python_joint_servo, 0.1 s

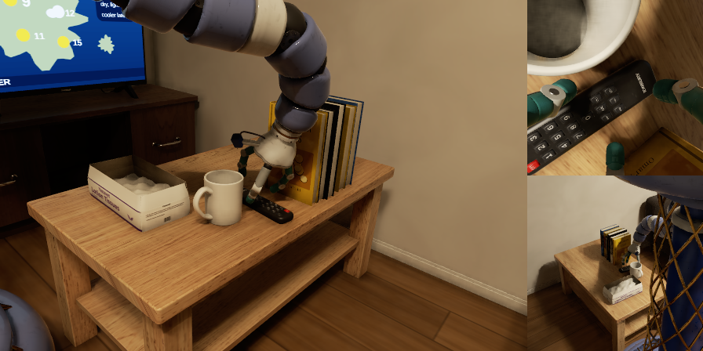R joints 6 10 10 12 42 -30 -52, 677 -275 50, 0 44 -90, 87 44 22, 73, tips 0 -45 147, 38 22 147, -38 22 147. Torso joints 480. Camera 79 -783 401, 72 58 -38, 65 -76 5
arm.servo_j([0.107, 0.179, 0.173, 0.204, 0.727, -0.517, -0.906])
arm.gripper.move(0.073)
arm.move_thumb(0.000, -0.045, 0.147)
arm.move_index(0.038, 0.022, 0.147)
arm.move_middle(-0.038, 0.022, 0.147)
torso.move(0.480)

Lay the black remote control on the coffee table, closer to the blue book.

arm.servo_j([0.106, 0.178, 0.172, 0.201, 0.725, -0.510, -0.907])
arm.move_index(0.039, 0.022, 0.147)
arm.move_middle(-0.039, 0.022, 0.147)
